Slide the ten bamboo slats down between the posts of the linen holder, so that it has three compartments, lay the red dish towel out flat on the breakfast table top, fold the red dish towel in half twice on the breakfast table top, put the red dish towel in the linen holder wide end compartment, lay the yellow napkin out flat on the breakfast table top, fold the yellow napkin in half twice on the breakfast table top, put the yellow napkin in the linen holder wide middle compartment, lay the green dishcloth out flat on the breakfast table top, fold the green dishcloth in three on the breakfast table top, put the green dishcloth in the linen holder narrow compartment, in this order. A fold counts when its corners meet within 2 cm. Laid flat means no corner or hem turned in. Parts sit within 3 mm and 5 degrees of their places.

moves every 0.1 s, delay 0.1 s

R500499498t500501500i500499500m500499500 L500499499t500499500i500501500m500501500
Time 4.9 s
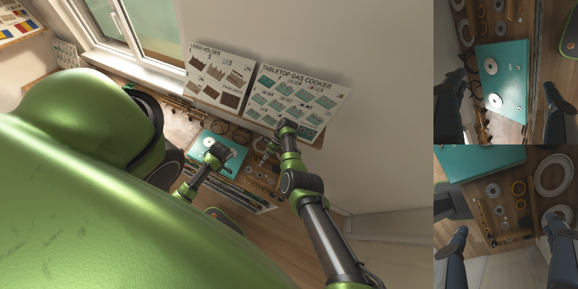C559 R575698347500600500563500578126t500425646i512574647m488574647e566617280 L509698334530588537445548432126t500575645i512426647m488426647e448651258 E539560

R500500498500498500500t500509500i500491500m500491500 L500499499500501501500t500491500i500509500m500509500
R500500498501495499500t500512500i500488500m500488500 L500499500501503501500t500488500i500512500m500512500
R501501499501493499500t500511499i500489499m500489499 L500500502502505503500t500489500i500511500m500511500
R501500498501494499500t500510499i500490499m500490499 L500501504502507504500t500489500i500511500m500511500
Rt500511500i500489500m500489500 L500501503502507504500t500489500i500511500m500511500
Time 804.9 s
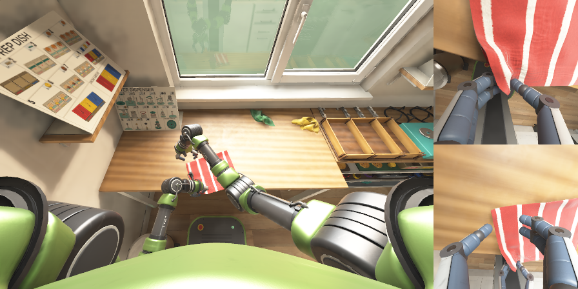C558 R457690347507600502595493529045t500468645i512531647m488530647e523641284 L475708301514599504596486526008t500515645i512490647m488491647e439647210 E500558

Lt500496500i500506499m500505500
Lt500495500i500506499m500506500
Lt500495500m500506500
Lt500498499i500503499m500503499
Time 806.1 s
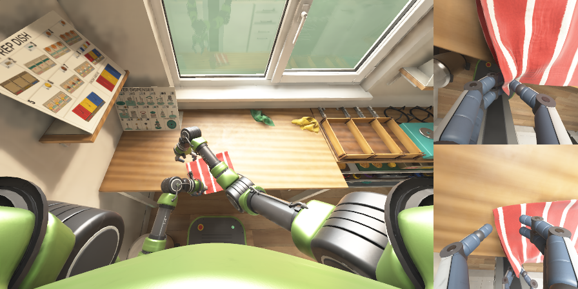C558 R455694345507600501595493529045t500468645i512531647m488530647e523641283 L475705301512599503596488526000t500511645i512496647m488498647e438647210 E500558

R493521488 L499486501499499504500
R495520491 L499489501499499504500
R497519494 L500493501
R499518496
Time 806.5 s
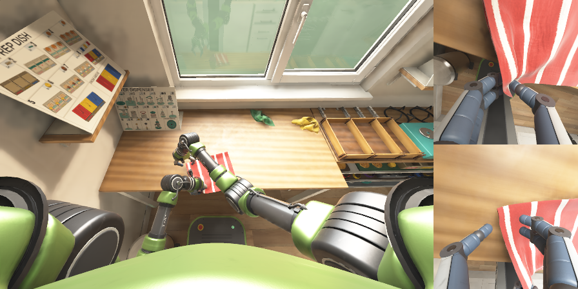C558 R453701342507600501595493529045t500468645i512531647m488530647e523641282 L474701302508600502596492528000t500510645i512497647m488499646e438648211 E500558

R500516497 L501498500500500501500
R501515498
R501513499 L501499499
R501510500
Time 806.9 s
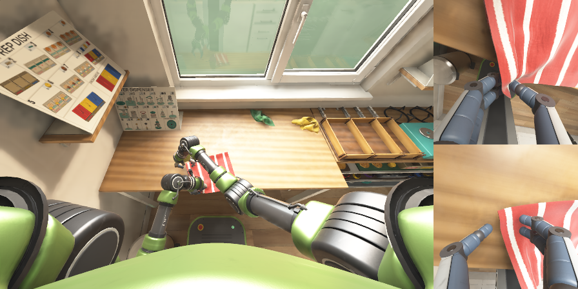C558 R452707341507600501595493529045t500468645i512531647m488530647e522641281 L474700302507600502596493528000t500510645i512497647m488499646e437648211 E500558

R500507500
hold
hold
Rt500499501
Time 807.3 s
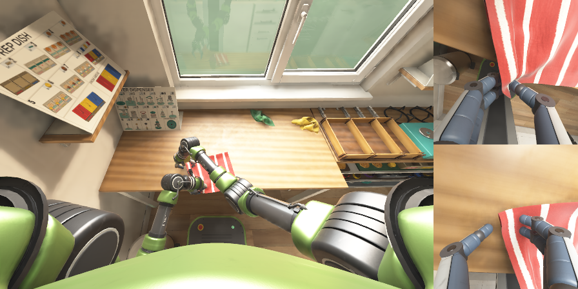C558 R452709342507600502595493529044t500469645i512531647m488530647e522641282 L474700302507600502596493528000t500510645i512497647m488499646e437648211 E500558

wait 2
R501502499501500498500t500504501i500495500m500494500
R501503499502500496500
R503503500i500495500m500494500
R505504500t500505500i500495500m500494500
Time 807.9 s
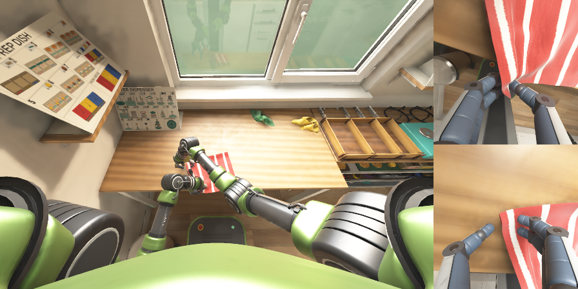C558 R451708342508600502595492529038t500472646i512527647m488526647e522641282 L474700302507600502596493528000t500510645i512497647m488499646e437648212 E500558

R507504501t500505500i500495500m500494500
R508505501t500505500i500495500m500494500
R508505501t500505500i500495500m500494500
R508505500t500505500i500495500m500494500
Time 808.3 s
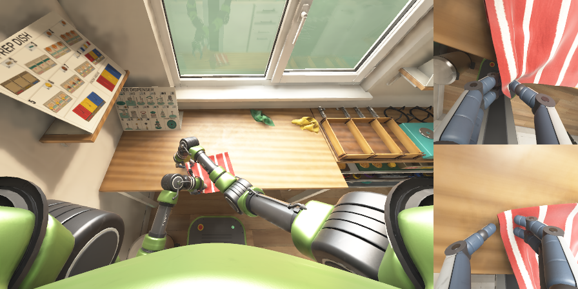C558 R452708343509600503595491529028t500475645i512522647m488519647e522641282 L474700302507600502596493528000t500510645i512497647m488499646e437648212 E500558

R508505500t500505500i500495500m500494499
R508505500t500505500i500495500m500494499
R509505500i500495500m500494500
R509505499t500504500i500495500m500495500
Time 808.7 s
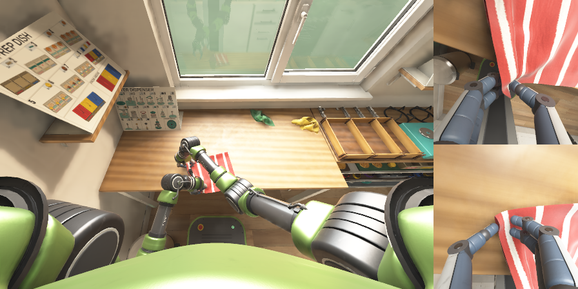C558 R454708343509600503595491529017t500479645i512516647m488512646e522641282 L474700302507600502596493528000t500510645i512497647m488499646e437648212 E500558

R509505499t500504500i500495500m500495500
R508504499i500495500m500495500
Rt500504501i500495500m500495500
R505504499i500494500m500495500
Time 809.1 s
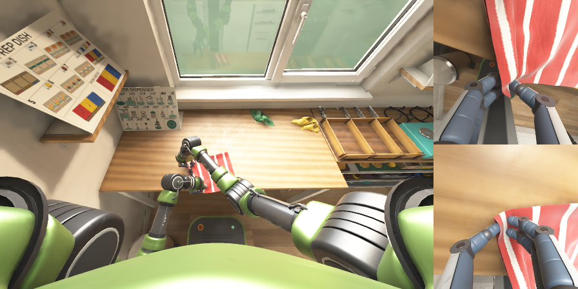C558 R455709343509600503595491529009t500482645i512510647m488506647e523642282 L474700302507600502596493528000t500510645i512497647m488499646e437648212 E500558

Rt500504501i500494500m500495500
Rt500505500i500494500m500495500
Rt500506500i500494500
Rt500506499i500495499
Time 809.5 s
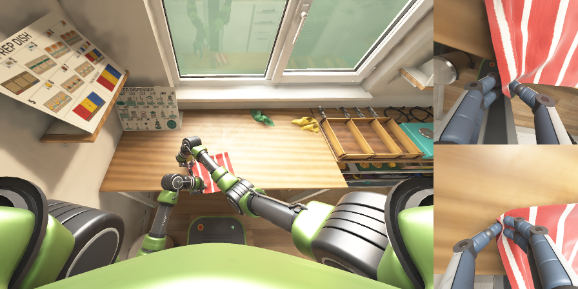C558 R456708343509600503595491529001t500485646i512504647m488502647e524642282 L474700302507600502596493528000t500510645i512497647m488499646e437648212 E500558

Rt500507499
Rt500507497i500494497m500495497
Rt500518492i500486493m500486493
Rt500528484i500478487m500479487
Rt500530482i500476486m500477486
hold
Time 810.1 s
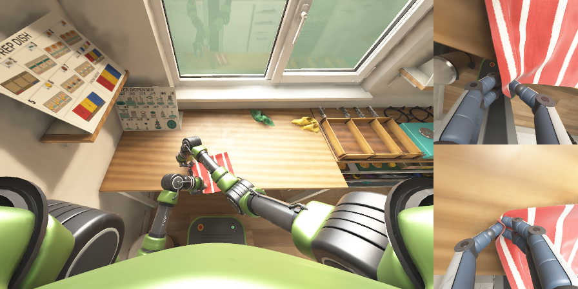C558 R456709343509600503595490529000t500488645i512501646m488498646e523642282 L474700302507600502596493528000t500510645i512497647m488499646e437648212 E500558

Rm500479487
hold
R503501499
R504497499499500500500 L500499500
R505491499499500501500 L501498500
R505485499499500502500 L501496500
R506479500499500503500 L503495500
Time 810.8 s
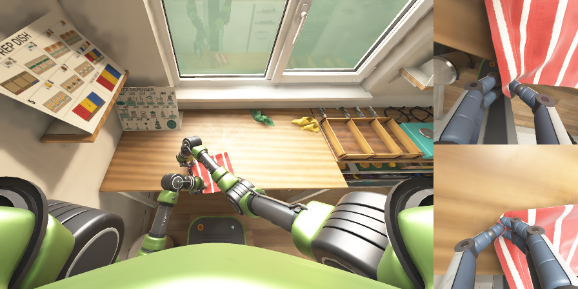C558 R456708343510599503595490529000t500489644i512499646m488498646e524642281 L474700302507600502596493528000t500510645i512497647m488499646e437648212 E500558

R508477501499500503500 L503495500
R510476502499500503500 L505494501
R512475503499500503500 L506494502
R514475504499500504500 L508491502
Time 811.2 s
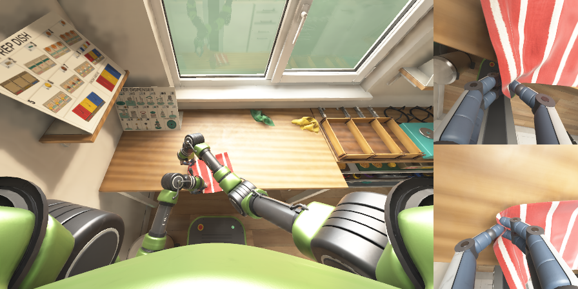C558 R458701343506600502595494529000t500489644i512498645m488498646e526643280 L474699303507600502596493528000t500510645i512497647m488499646e437648212 E500558

R516474504498500505500 L509488502
R520474504498500506500 L514483503
R524473506498500506500 L519479504
R528474507498500506500 L523478505
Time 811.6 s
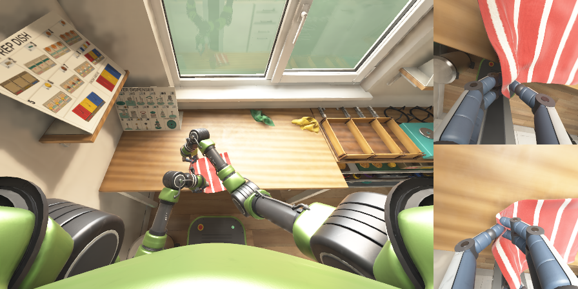C558 R463693345501600500596499529000t500489644i512498645m488498646e529644280 L477696303507600502596493528000t500510645i512497647m488499646e436649214 E500558

R530476509498500506500 L525478506
R532481509498500506500 L526481506
R531484510498500506500t500527484 L527485506
R532487510498500506500 L528488507500501500500
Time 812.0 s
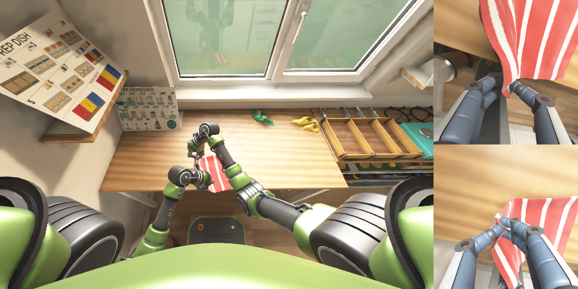C558 R471686348494600498596506529000t500489644i512498645m488498646e534646280 L484689305506600502596493528000t500510645i512497647m488499646e434651220 E500558

R534489510498500506500 L528490508
R535493510498500506500 L529492508
R535496510498500506500 L529495508500501499500
R535500510498500506500 L530498508
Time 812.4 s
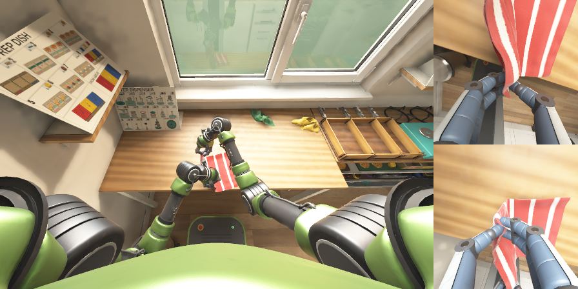C558 R482682351487599496595513529000t500489644i512498645m488498646e539646280 L493686308506600502596493527000t500509645i512497647m488499646e435652228 E500558

R536503510498500506500 L531501508500502500500
R537507510498500506500 L531505508
R537509510499500505500 L531506508
R534511509499500505500 L529508508500501501500
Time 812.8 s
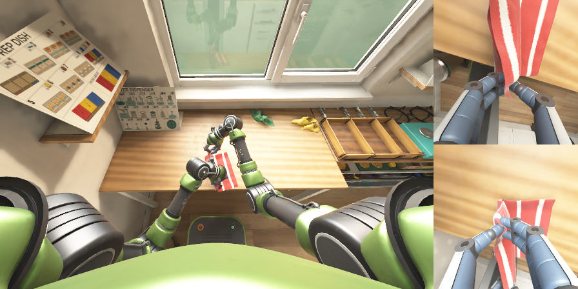C558 R492683354480598494594520528000t500489644i512498645m488498646e544647281 L502686311506600502597494525000t500509645i512497647m488499646e437654235 E500558

R529511508499500504500 L526510507
R526511507499500503500 L523512507
R523511507 L520513507
R522513506500500501500 L517514506500500501500
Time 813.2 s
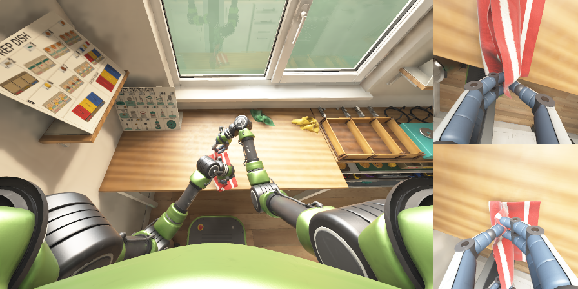C558 R502687357476597493593526528000t500490644i512498645m488498646e547647282 L511689313505600501597495524000t500509645i512497647m488499646e441654241 E500558

R521515506500500501500 L516514505
R520517505 L516515504
R517519505 L516516503
R513518504 L514514503500500500500
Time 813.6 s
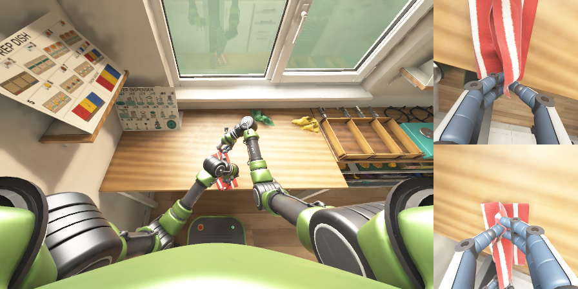C558 R509691360474596492592527528000t500490644i512498645m488498646e549646283 L516693315504600501597496524000t500509645i512497647m488499646e443654245 E500558

R509515503500500500500 L510513502
R505509501 L506508501
R503505500
L501501499
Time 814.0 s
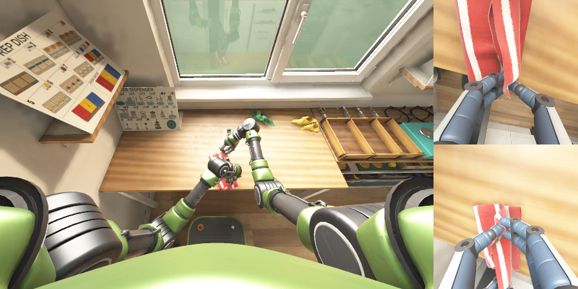C558 R512696361474596492592527528000t500490644i512498645m488498646e550646284 L520698316504600501597496524000t500509645i512497647m488499646e445654247 E500558

hold
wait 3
R499499499
R498499499
L499500499
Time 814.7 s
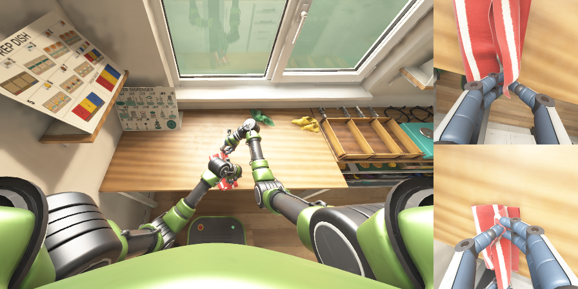C558 R513697361474596492592527528000t500490644i512498645m488498646e551646284 L520698316504600501597496524000t500509645i512497647m488499646e445654247 E500558

L499500499500500501500
hold
hold
hold
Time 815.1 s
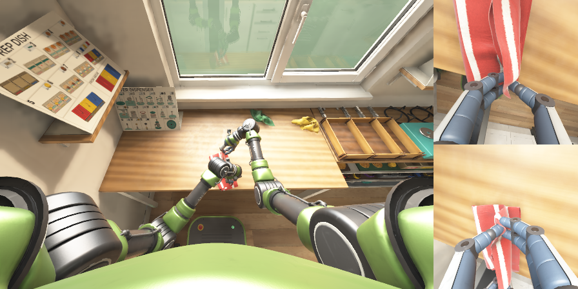C558 R513697361474596492592527528000t500490644i512498645m488498646e550646284 L520698316503600501597497524000t500509645i512497647m488499646e445654247 E500558

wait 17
R500502498 L499501499
R501505497 L499504497
R502510494 L498508495
R503514493 L498511493
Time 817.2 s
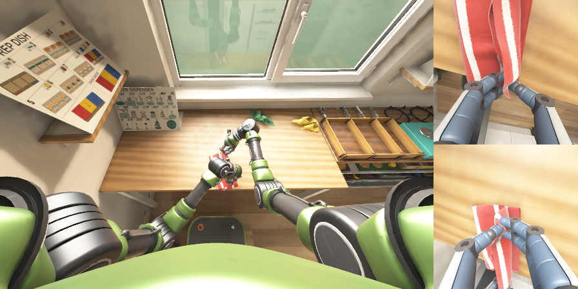C558 R513698361474596492592527528000t500490644i512498645m488498646e550646284 L520699316503600501597497524000t500509645i512497647m488499646e445654247 E500558

R504517491 L499513493
R504517491 L499514492
R503516492 L499512493
R502513494 L499510494
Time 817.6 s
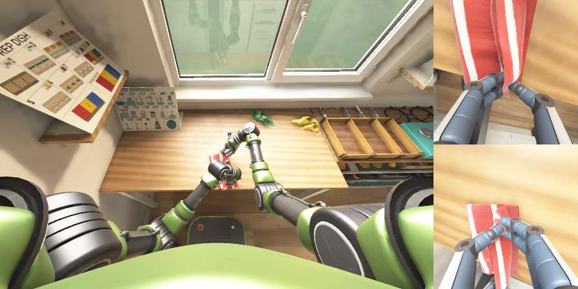C558 R514702358474596492592527528000t500490644i512498645m488498646e551647282 L520703315503600501597497524000t500509645i512497647m488499646e444654245 E500558

L499507496
R501504498
hold
hold
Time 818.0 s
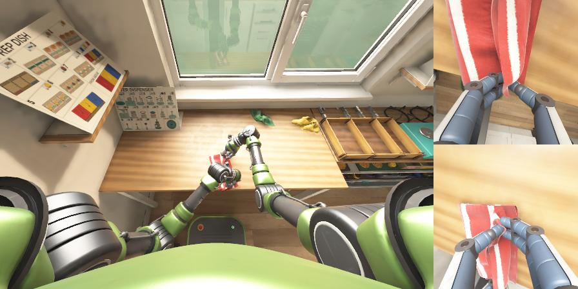C558 R514706357474596492592527528000t500490644i512498645m488498646e551647281 L519705313503600501597497524000t500509645i512497647m488499646e443654244 E500558

hold
hold
R501499499501500498500i500480488m500480488 L502499499500500499500t500473483i500524486m500522486
R502498499501500496500t500517490i500491493m500491493 L504498499501500497500t500482490i500513492m500512492
R504498500502500492500t500499498i500511499m500511499 L508497499501500496500t500502498i500493498m500492498
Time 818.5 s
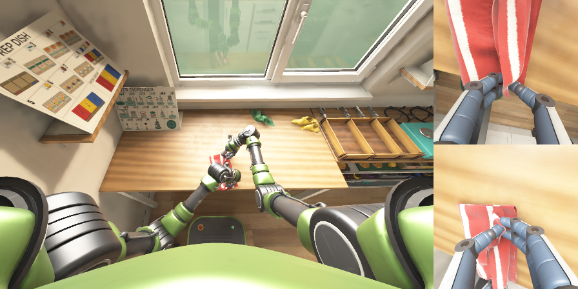C558 R515706357475596492592526528000t500490644i512498645m488498646e551647281 L520705313504600501597496524000t500509644i512497647m488499646e443654244 E500558

R505498501503500489500t500485501i500525501m500525501 L510497500502500494500t500516501i500479500m500482500
R506498502504500487500t500482503i500524502m500524502 L512498500502500493500t500519502i500478500m500476501
R506498502505500486500t500485503i500520502m500520502 L513499501502500493500t500516502i500482501
R506499502504500488500t500494501i500509500m500509500 L513499502502500492500t500506500i500493500m500490500
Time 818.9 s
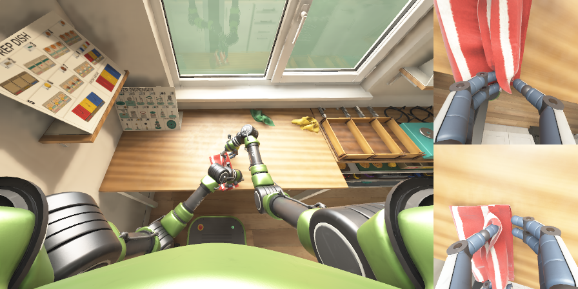C558 R517706358486599495595515529027t500476645i512520646m488520646e550648280 L523705313510600502597490524027t500524645i512478646m488480646e442654244 E500558

R507500501503500490500t500499500i500503500m500503500 L513499502502500492500t500501500m500497500
R507500501502500492500 L512499502502500491500
R507500501502500493500 L511499502502500491500
R507501501502500495500 L510499502502500492500
